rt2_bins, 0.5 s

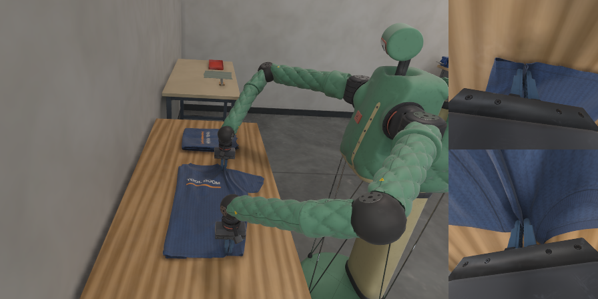R 714 -266 14, 0 0 -100, 100 -1 0, 5. L 722 323 15, 0 0 -100, 100 -1 0, 5. Base. Camera 835 1176 910, -7 -88 -47, -100 5 6

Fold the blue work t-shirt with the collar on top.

0 132 128 147 128 126 128 240 131 129 147 129 125 128 240 128 128 128
